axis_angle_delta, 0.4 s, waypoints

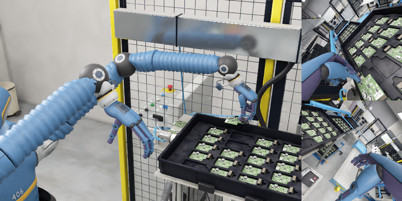R 634 24 253, 0 0 -100, 100 0 0, 116, tips 15 -27 139, 23 111 142, 6 111 142, -11 111 137. L 844 609 111, -3 0 -100, -100 0 3, 0, tips 17 -30 144, 16 -53 142, 7 -36 75, -9 -36 57. Camera 1153 -809 885, -42 79 -44, 89 46 -2

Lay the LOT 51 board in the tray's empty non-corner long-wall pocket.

right position: 0.0 0.1 0.0; rotation: 0.86 -0.52 -0.04 0.1
left position: 3.5 -1.3 -4.3; rotation: 0.24 -0.96 0.12 0.5; thumb: -0.1 -1.5 -0.1; index: 0.2 1.5 -0.6; middle: 0.1 0.0 -0.3; ring: 0.0 0.1 0.0
